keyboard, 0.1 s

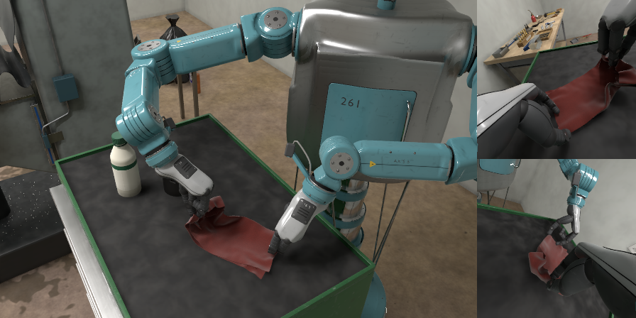R -84 629 645, 0 100 0, 87 0 -49, 0, tips 14 37 125, 17 51 126, 6 45 63. L 83 666 605, -21 92 34, 44 -22 87, 22, tips 15 -21 124, 15 -73 125, 6 -43 74. Camera 687, 0 61 80, 100 0 0

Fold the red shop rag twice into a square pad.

L> index 0 -1 0
